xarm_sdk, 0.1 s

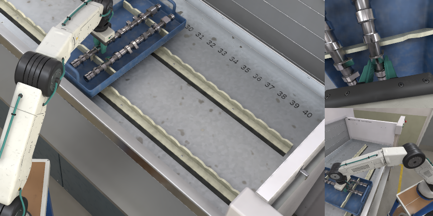R 514 655 71, 2 2 -100, -71 71 0, 24. Camera 563 -724 1632, 9 57 -81, 100 -4 9
arm.set_servo_cartesian([514.0, 655.4, 70.9, 179.8, 1.5, -135.1])
arm.set_gripper_position(184)

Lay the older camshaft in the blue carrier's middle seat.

arm.set_servo_cartesian([513.2, 656.1, 68.0, 180.0, 1.7, -134.5])
arm.set_gripper_position(0)
